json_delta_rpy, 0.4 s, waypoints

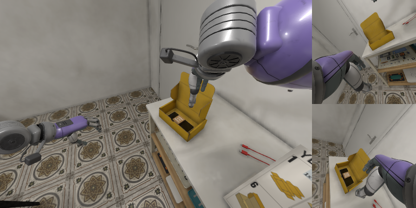R 479 -87 1086, 6 -2 -100, 97 -24 7, 63, tips 15 8 125, 21 85 125, 4 86 126, -13 86 122. L 429 294 889, 21 -15 -97, -79 55 -26, 56, tips 15 -12 125, 21 -82 125, 4 -83 126, -13 -82 122. Base. Camera 173 7 1313, 74 6 -67, 8 -100 0

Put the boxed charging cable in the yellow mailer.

{"right": {"position": {"x": -0.5, "y": -0.9, "z": 0.2}, "rotation": {"roll": 0.1, "pitch": -0.1, "yaw": 0.0}, "thumb": {"thumb_x": 0.0, "thumb_y": -0.3, "thumb_z": 0.0}, "index": {"index_x": 0.0, "index_y": -0.1, "index_z": 0.0}, "middle": {"middle_x": 0.0, "middle_y": 0.2, "middle_z": 0.0}, "ring": {"ring_x": 0.0, "ring_y": -0.5, "ring_z": 0.0}}, "left": {"position": {"x": -0.4, "y": -0.6, "z": 0.5}, "rotation": {"roll": 0.1, "pitch": -0.1, "yaw": 0.0}, "thumb": {"thumb_x": -0.2, "thumb_y": -0.6, "thumb_z": 0.4}, "index": {"index_x": 0.0, "index_y": 0.2, "index_z": 0.0}, "middle": {"middle_x": 0.0, "middle_y": 0.1, "middle_z": 0.0}, "ring": {"ring_x": 0.0, "ring_y": -0.1, "ring_z": 0.0}}, "base": {"forward": -95.5, "left": -57.3, "turn_left": 0.1}}
